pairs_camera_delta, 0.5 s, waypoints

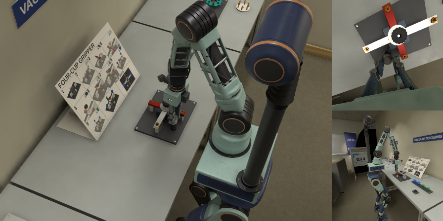R 33 27 1743, -3 65 76, 51 -64 57, 26. Base. Camera 1424, 4 -65 -76

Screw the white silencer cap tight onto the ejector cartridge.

position x=+1 y=-1 z=+0 rotation rx=+0.8 ry=-0.5 rz=-1.5 grip=+13 | base forward=+0 left=+0 turn_left=+0.0
